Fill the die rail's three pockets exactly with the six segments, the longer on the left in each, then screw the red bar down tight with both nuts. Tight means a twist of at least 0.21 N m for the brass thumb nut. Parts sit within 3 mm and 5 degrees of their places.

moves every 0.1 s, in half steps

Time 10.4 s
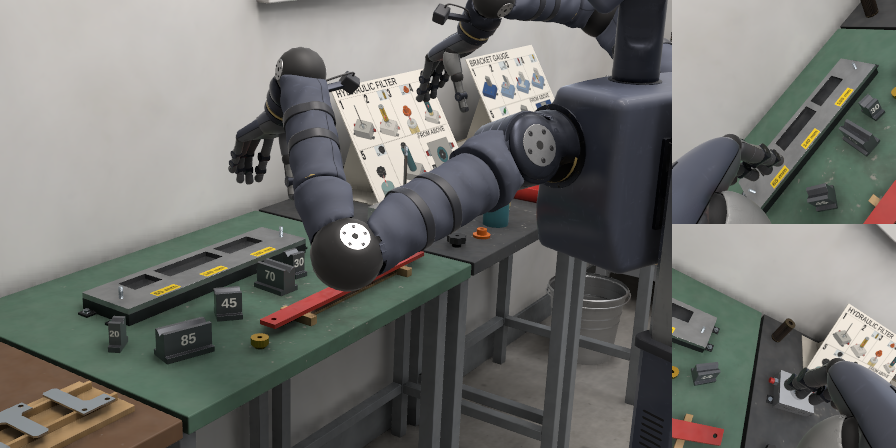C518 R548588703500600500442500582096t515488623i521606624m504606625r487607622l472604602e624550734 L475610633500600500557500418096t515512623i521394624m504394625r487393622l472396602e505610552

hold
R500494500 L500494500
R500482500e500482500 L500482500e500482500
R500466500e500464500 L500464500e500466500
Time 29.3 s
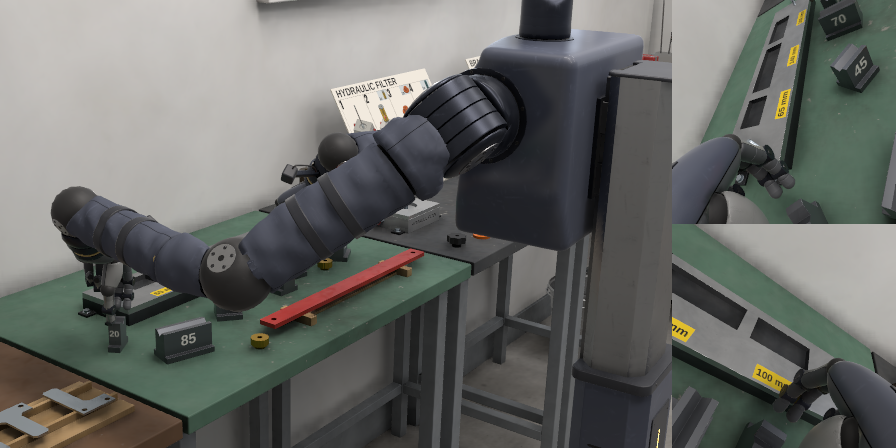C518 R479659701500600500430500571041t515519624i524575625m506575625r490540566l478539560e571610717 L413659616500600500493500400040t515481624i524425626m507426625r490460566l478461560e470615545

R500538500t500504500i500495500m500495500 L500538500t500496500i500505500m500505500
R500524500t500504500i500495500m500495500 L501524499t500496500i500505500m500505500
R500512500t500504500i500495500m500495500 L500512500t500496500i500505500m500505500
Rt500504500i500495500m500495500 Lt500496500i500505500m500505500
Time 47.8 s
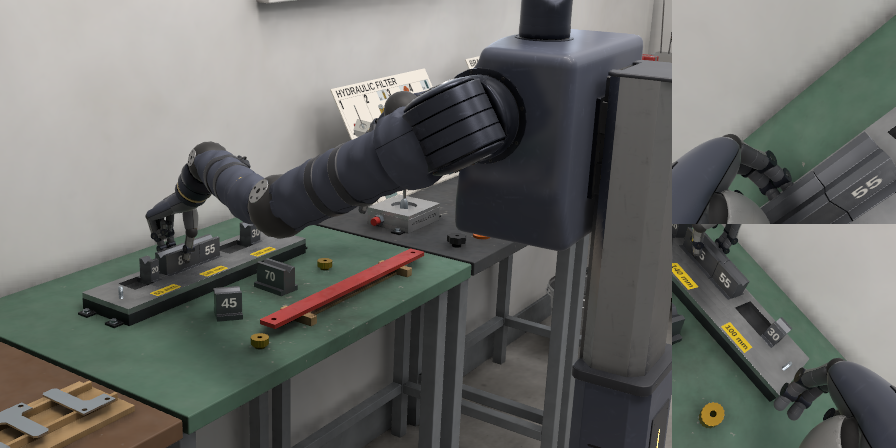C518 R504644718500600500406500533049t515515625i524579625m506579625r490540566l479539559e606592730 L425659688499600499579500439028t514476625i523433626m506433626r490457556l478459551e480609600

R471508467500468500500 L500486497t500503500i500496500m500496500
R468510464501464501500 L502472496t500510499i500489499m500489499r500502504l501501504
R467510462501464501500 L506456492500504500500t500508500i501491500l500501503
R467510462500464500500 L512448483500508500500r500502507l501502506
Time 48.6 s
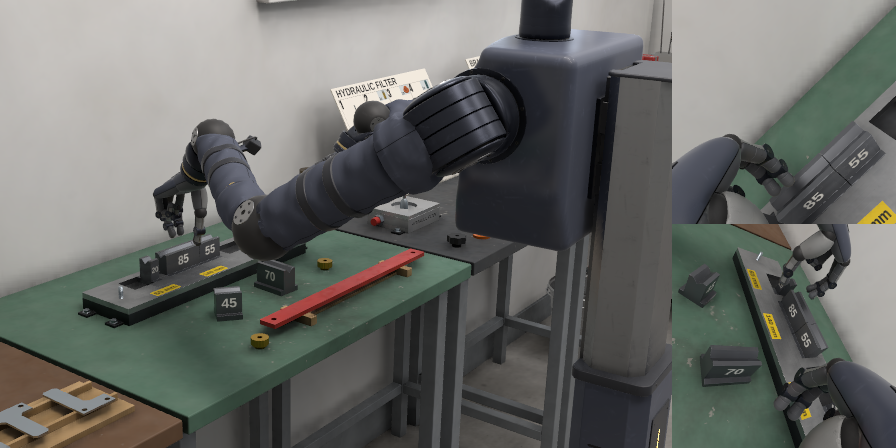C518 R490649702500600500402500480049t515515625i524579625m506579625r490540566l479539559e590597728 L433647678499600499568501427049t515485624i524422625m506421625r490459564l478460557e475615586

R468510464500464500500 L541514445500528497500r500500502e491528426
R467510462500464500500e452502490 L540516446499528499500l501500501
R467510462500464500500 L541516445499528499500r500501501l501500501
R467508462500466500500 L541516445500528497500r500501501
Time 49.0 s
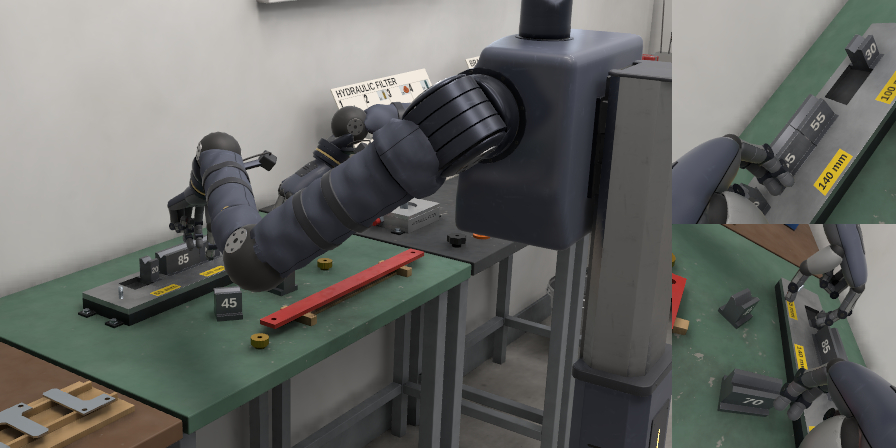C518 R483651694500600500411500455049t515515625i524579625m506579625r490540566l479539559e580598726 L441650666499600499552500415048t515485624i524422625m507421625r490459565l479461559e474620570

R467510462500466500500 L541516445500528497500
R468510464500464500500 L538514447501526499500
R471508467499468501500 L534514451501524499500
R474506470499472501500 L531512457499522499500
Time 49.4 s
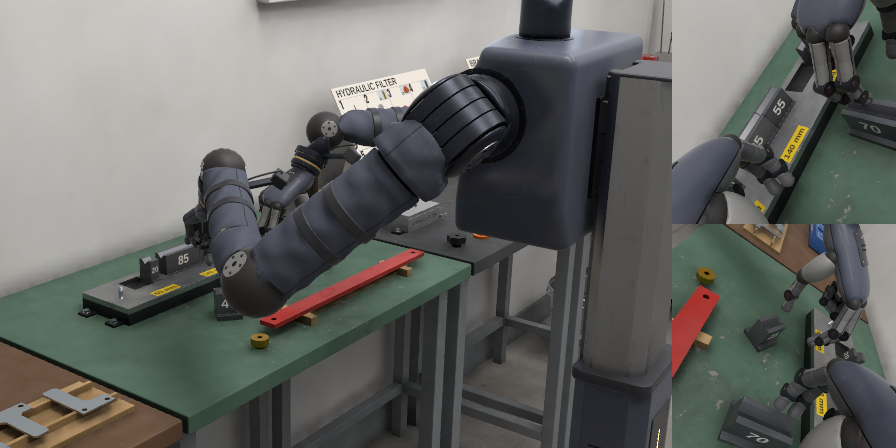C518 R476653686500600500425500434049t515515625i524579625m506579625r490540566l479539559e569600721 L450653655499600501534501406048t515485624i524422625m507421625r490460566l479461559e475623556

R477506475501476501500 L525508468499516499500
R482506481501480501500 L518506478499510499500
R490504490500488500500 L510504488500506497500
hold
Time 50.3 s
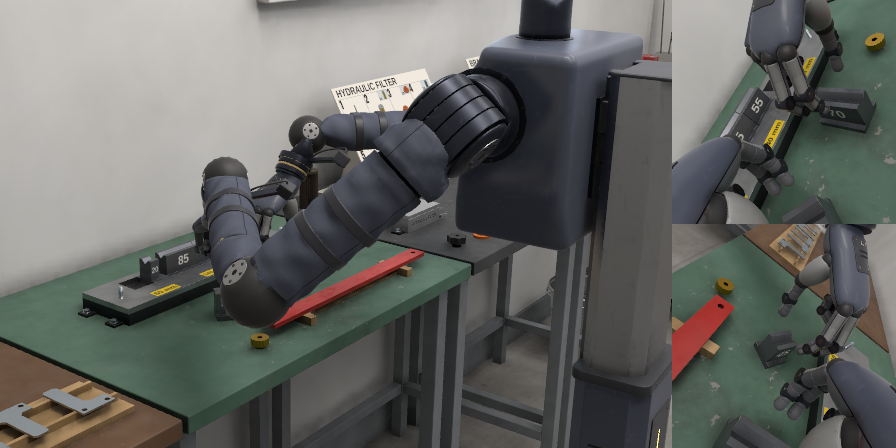C518 R472654682500600500436500423049t515515625i524579625m506579625r490540566l479539559e562601717 L454655649500600500526500403048t515485624i524422625m507421625r490460566l479461559e476623550

L499500501
R500500503
hold
R500500500
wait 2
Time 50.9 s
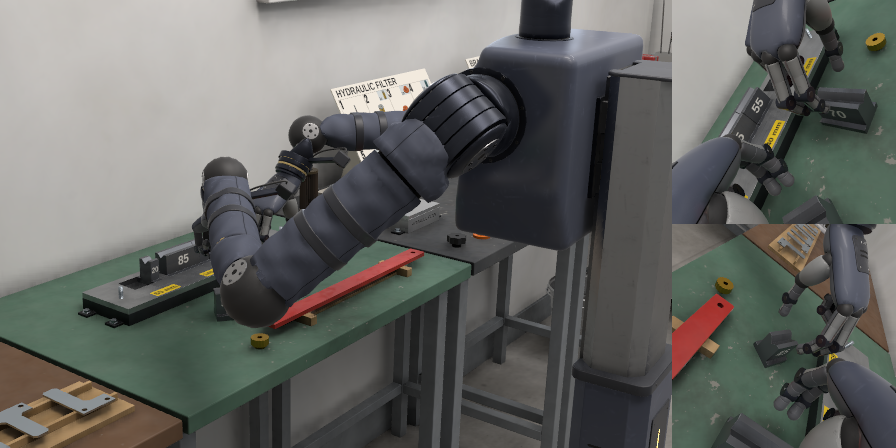C518 R472655682500600500436500423049t515515625i524579625m506579625r490540566l479539559e562601717 L454655650500600500526500403048t515485624i524422625m507421625r490460566l479461559e476623550

R500522500t500505500i500495500m501495500 L499522499t500495500i500505500m500505500
R500544500 L499544501
R500548500t500505500i500495500 L500548500t500495500i500505500m500505500
R500536500t500504500i500495500m500495500 L500536500t500496500i500505500m500505500
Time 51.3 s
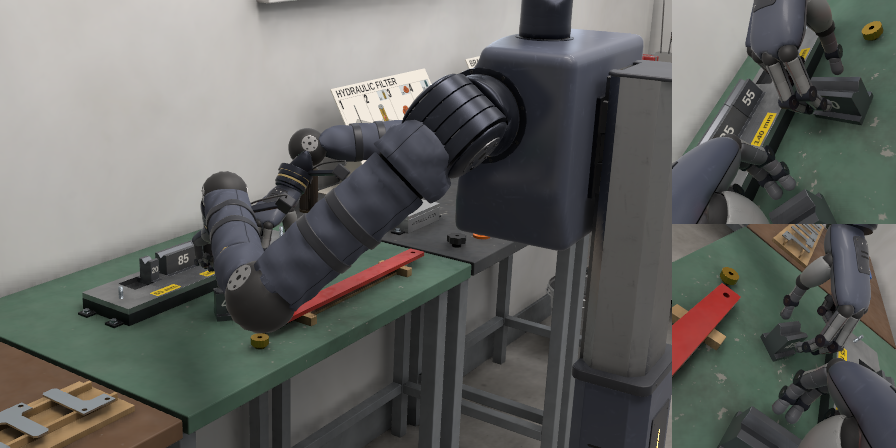C518 R472662682500600500436500423039t515520625i524574625m507574625r490540566l479539559e562605715 L454662650500600500526500403039t515481624i524426625m507426625r490460566l479461559e478625550

R500522500t500504500i500495500m500495500 L499522499t500496500i500505500m500505500
R500512500t500504500i500495500 L501512499t500496500i500505500m500505500
Rt500505500i500495500m500495500 Lt500496500i500505500m500505500
Rt500505500i500495500m500495500 L500502500500502500500t500496500i500505500m500505500
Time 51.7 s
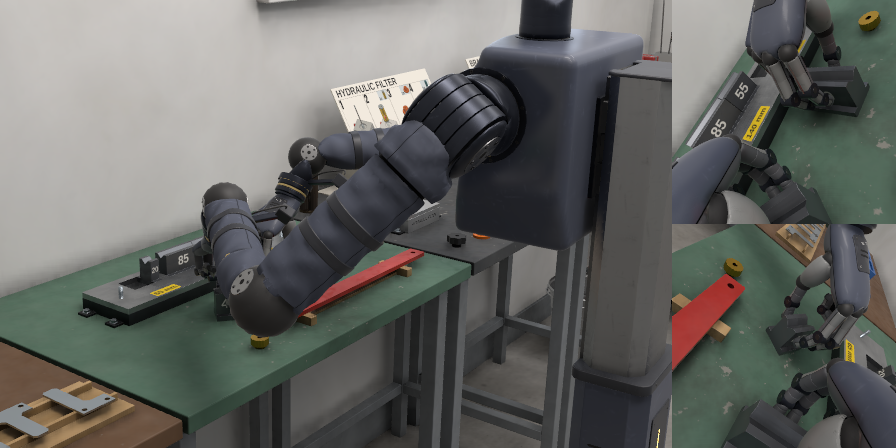C518 R472665682500600500436500423030t515524625i524568625m507569625r490540566l479539559e562606714 L454665650500600500526500403029t515476624i524432625m507432625r490460566l479461559e479626550

Rt499500500i500495500m500495500 Lt500496500i500502500m500502500
Rt500502500i500499500m499500500 L500500500500500500500t500494499i499503499m500503499
Rt501515496i499494498m499495498r500500499l500500499 Lt501481494i499509497m499508496r500500498l500500498
Rt503529491i498488496m499489495r500500497l501500497 Lt503469489i498515495m499515494r500500497
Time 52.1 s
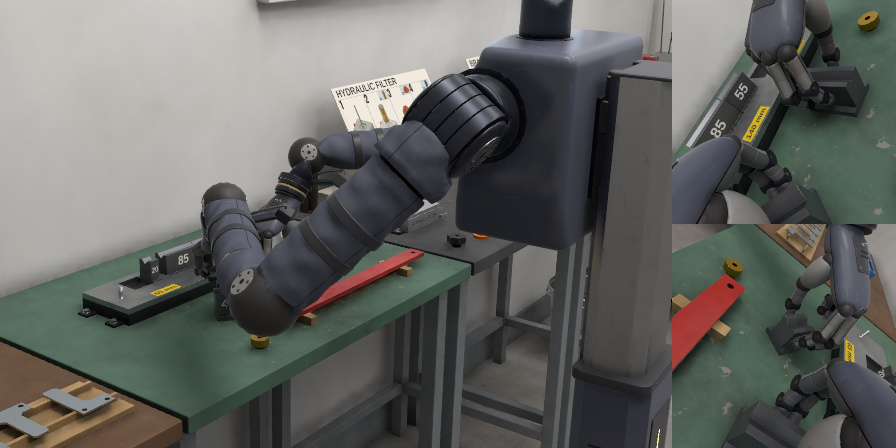C518 R472665682500600500436500423026t515525625i524566625m506566625r490540566l479539559e562606714 L454665650500600500525500403025t515474624i524434625m506434625r490460565l479461558e478626550

Rt504537485i498483494m499484493 Lt503466486i498517494m499516492l501500497
Rr500500497 Li498518494m499517493r500500497
Ri497482494m500483493r500500497l501500497 Lr500500497l501499498
R500496500 L500498500l500500498
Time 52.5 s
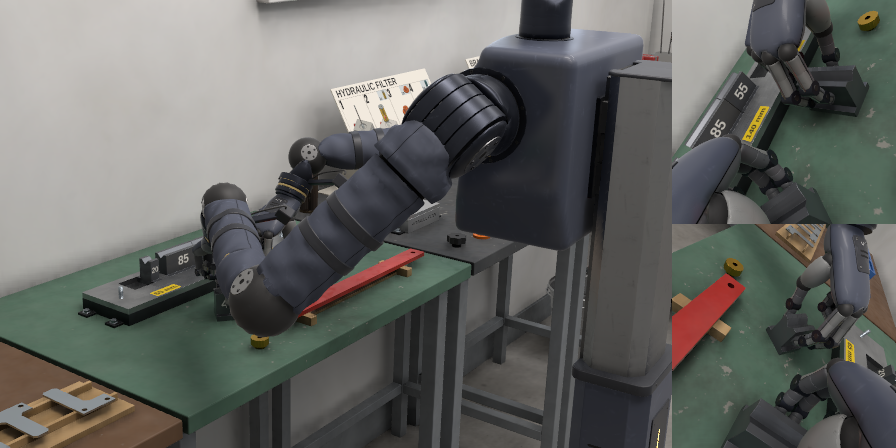C518 R472665683500600500436500423024t515527624i524565625m506566625r490540562l479539555e562606715 L453665650500600500525500403024t515473624i525435625m506434625r490460562l479460555e478626550

R497480503500506500500r500500497e501484510 L500488500r500500497l500500498
R493462507500512500500r500500497l500500498 L500474500
R485452517501522501500 L499456501501498501500r500499497l500499498
R484454524500532500500 L496448501501496501500
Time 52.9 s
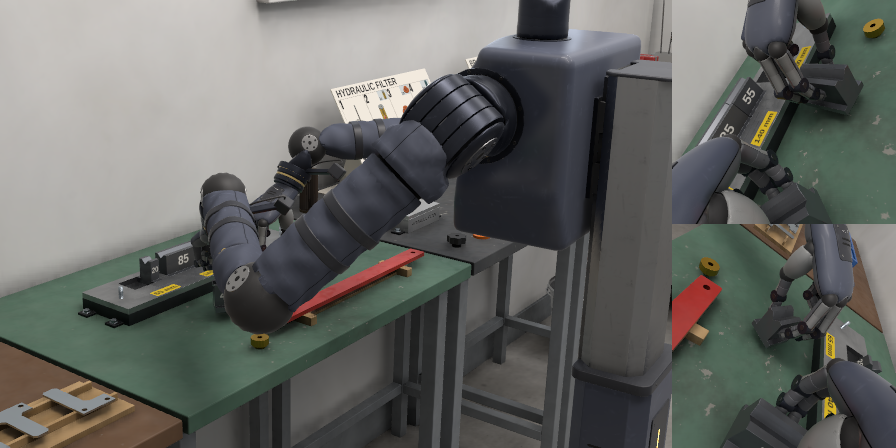C518 R469659685500600500427500432024t516527624i523566626m507566625r490539559l479539553e562603717 L453660650500600500526500403024t515473624i525435625m506434625r490460559l479460553e477625550

R482460528499536501500t503534486i498481493r500501498l500501499 L479448506500490500500
R481468529501536501500 L463456513500482500500r500499498l500499498
R479472531501536501500 L453468517500478500500
R479474528500536500500r499501499l500501499 L450476517500478500500
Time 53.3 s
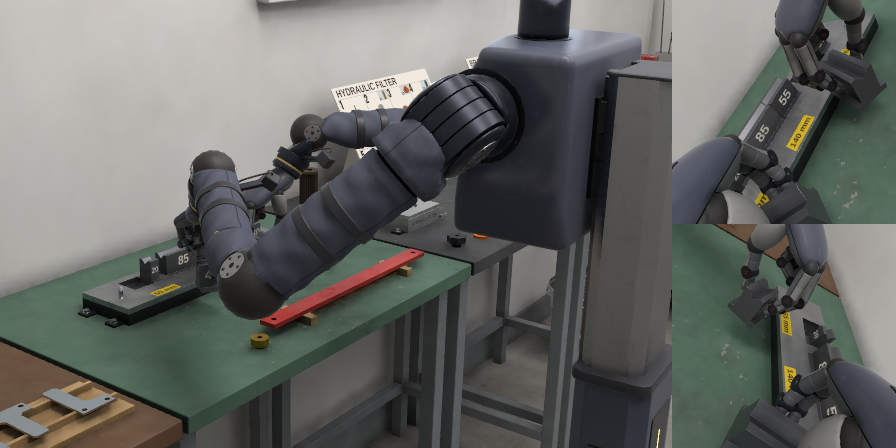C518 R465654692500600500411500454024t515527624i524566625m507566625r491540557l479540552e563600719 L444652653500600500539500408024t515473624i525435625m506434625r490459556l478459551e474622555

R481470526500538500500 L450476517500478500500t504467487r500498499
R482470525501538501500 L451476516500476500500
R482472528501536501500r500502499l500501499 L451476516500476503500
R484472529500536500500 L450476517500478503500
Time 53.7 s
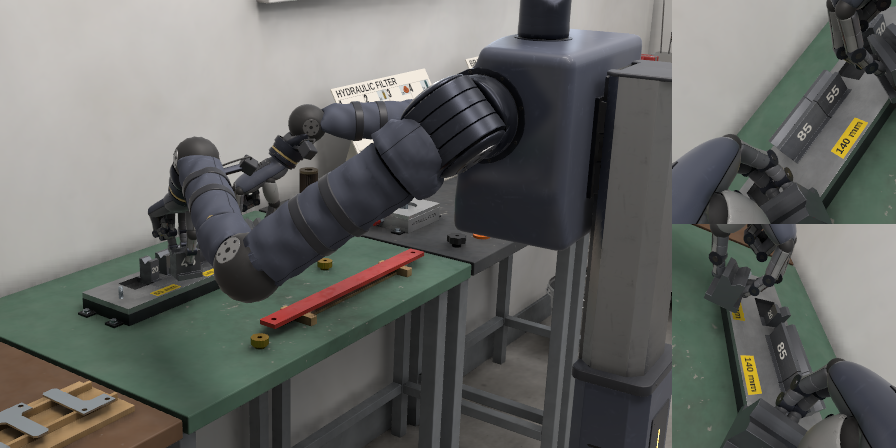C518 R460649698500600500402500480024t515527624i524566625m507566625r490542556l478541551e562597719 L433649657500600500554500416024t515473624i525435625m506434625r490457556l478459551e472619562

R481470529500538500500e487482501 L451478518501478501500
R479472528501538501500e486482500 L451476518501476501500
R481472526501536501500e486486497 L451476516500476500500
R482470528500536500500e483488494 L451476516500478500500
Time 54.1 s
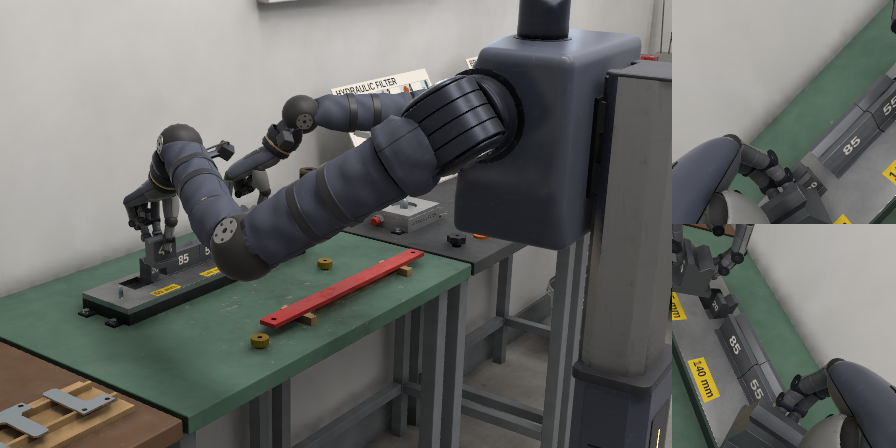C518 R456645705500600500400500508024t515527624i524566625m507566625r490543556l478542550e560595719 L421645661501600500568499427024t515473624i525435625m506434625r490457556l478459551e470615570

R482474528500538500500e478490491 L451478516500478503500
R482478528500538500500e478488491 L451482516500476503500
R482482528501536501500 L459494514501480501500
R482488528501536501500 L467510512501484501500
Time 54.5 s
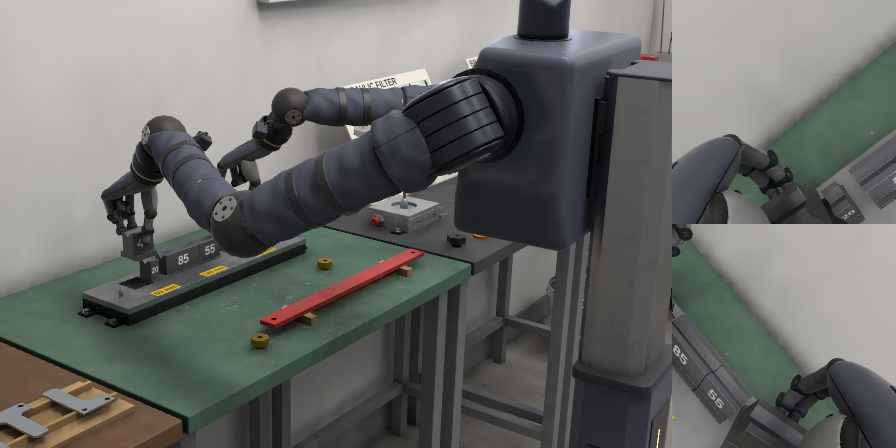C518 R451642711500600500407500536024t515527624i524566625m507566625r490543556l478542550e555593717 L411644665501600500579500438024t515473624i525435625m506434625r490457556l478459551e469610579

R482502525500536500500 L480522505499490501500
R484512524501534499500 L493528501499496501500
R488530519503528500500 L500532497501498501500
R493544513501520501500 L504532499
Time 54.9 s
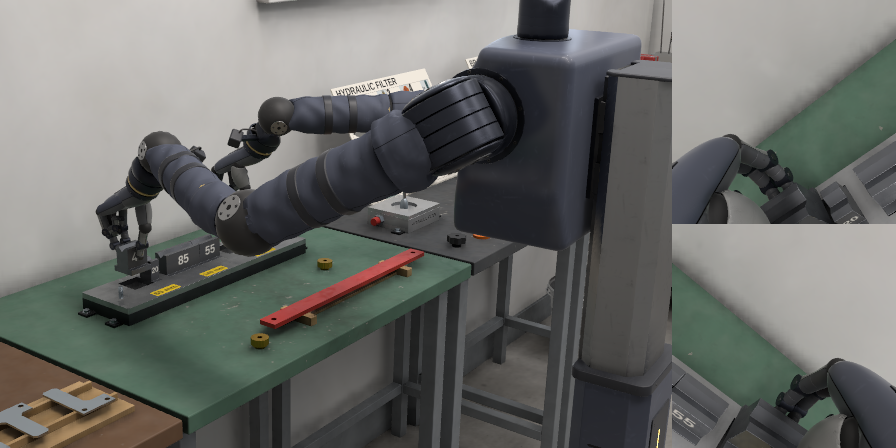C518 R447648717500600500417500556024t515527624i524566625m507566625r490543556l478542550e549594712 L409651665501600500581499441024t515473624i525435625m506434625r490457556l478459551e471610582

R497548506500510500500 L504526499
R501536501500504500500 L504518499
R504516499 L503508497
R503500497501500501500
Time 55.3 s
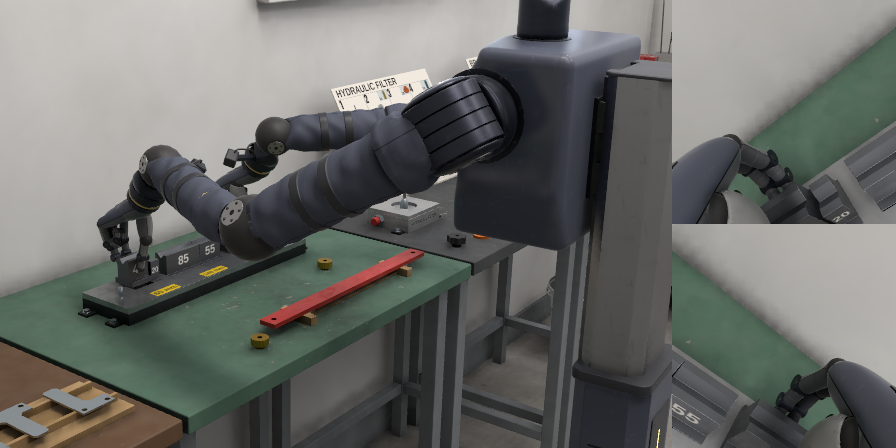C518 R447656717500600499419501559024t515527624i524566625m507566625r490543556l478542550e548598709 L409656665500600500581500441024t515473624i525435625m506434625r490457556l478459551e472612583

hold
hold
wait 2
R504490496 L503490497
R504488496 L504490496
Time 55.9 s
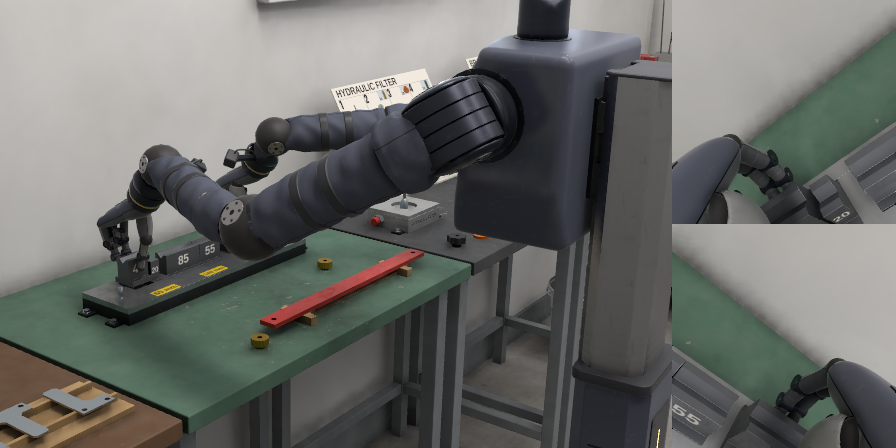C518 R447656717500600500419500559024t515527624i524566625m507566625r490543556l478542550e548598709 L409656665500600500581500441024t515473624i525435625m506434625r490457556l478459551e472612583

R506488497 L506490497
hold
hold
hold
R504492502501500501500 L506494500
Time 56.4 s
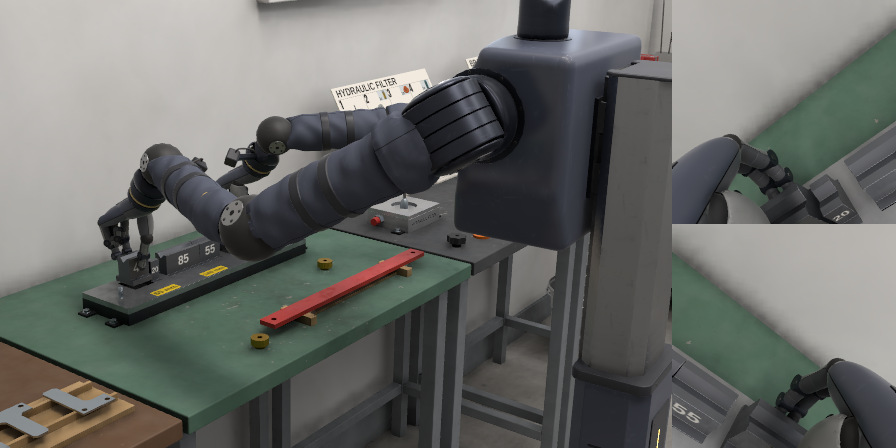C518 R447655717500600500419500559024t515527624i524566625m507566625r490543556l478542550e548598709 L409655665500600500581500441024t515473624i525435625m506434625r490457556l478459551e472612582

R508492503504500502500m498482491 L508496503
R508496503 L508498503
R507500502 L504500502
R503502500 L503504500t505467487i496518494
